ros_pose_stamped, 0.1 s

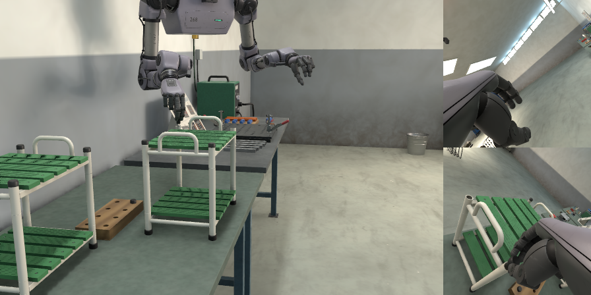R 371 -295 314, 3 0 -100, 97 -26 3, 12, tips 15 36 122, 22 63 125, 5 62 124, -12 43 56, -28 40 51. L 394 281 431, 63 -11 -77, -74 24 -63, 43, tips 15 -18 124, 23 -76 126, 5 -75 126, -11 -40 66, -27 -38 60. Base. Camera 1829 -1043 556, -82 53 -21, 54 84 0
right_pose: {position: {x: 0.3713, y: -0.2950, z: 0.3142}, orientation: {x: 0.794, y: 0.608, z: 0.009, w: 0.010}}
right_gripper: {position: 0.0116}
right_thumb: {thumb_x: 0.0154, thumb_y: 0.0357, thumb_z: 0.1223}
right_index: {index_x: 0.0219, index_y: 0.0629, index_z: 0.1247}
right_middle: {middle_x: 0.0050, middle_y: 0.0617, middle_z: 0.1241}
right_ring: {ring_x: -0.0118, ring_y: 0.0431, ring_z: 0.0560}
right_little: {little_x: -0.0277, little_y: 0.0400, little_z: 0.0511}
left_pose: {position: {x: 0.3938, y: 0.2806, z: 0.4306}, orientation: {x: -0.565, y: 0.753, z: -0.247, w: 0.230}}
left_gripper: {position: 0.0428}
left_thumb: {thumb_x: 0.0148, thumb_y: -0.0178, thumb_z: 0.1242}
left_index: {index_x: 0.0231, index_y: -0.0759, index_z: 0.1256}
left_middle: {middle_x: 0.0050, middle_y: -0.0754, middle_z: 0.1256}
left_ring: {ring_x: -0.0113, ring_y: -0.0397, ring_z: 0.0658}
left_little: {little_x: -0.0270, little_y: -0.0376, little_z: 0.0596}
base: {forward: 0.0000, left: 0.0000, turn_left: 0.000}

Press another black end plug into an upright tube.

right_pose: {position: {x: 0.3709, y: -0.2957, z: 0.3121}, orientation: {x: 0.794, y: 0.608, z: 0.009, w: 0.010}}
right_gripper: {position: 0.0000}
right_thumb: {thumb_x: 0.0195, thumb_y: 0.0667, thumb_z: 0.1069}
right_index: {index_x: 0.0209, index_y: 0.0440, index_z: 0.1177}
right_middle: {middle_x: 0.0050, middle_y: 0.0438, middle_z: 0.1151}
right_ring: {ring_x: -0.0116, ring_y: 0.0423, ring_z: 0.0565}
right_little: {little_x: -0.0276, little_y: 0.0407, little_z: 0.0504}
left_pose: {position: {x: 0.3938, y: 0.2805, z: 0.4306}, orientation: {x: -0.565, y: 0.753, z: -0.248, w: 0.229}}
left_gripper: {position: 0.0426}
left_thumb: {thumb_x: 0.0148, thumb_y: -0.0176, thumb_z: 0.1242}
left_index: {index_x: 0.0234, index_y: -0.0759, index_z: 0.1256}
left_middle: {middle_x: 0.0050, middle_y: -0.0755, middle_z: 0.1256}
left_ring: {ring_x: -0.0116, ring_y: -0.0404, ring_z: 0.0652}
left_little: {little_x: -0.0272, little_y: -0.0376, little_z: 0.0590}
base: {forward: 0.0001, left: -0.0001, turn_left: 0.000}
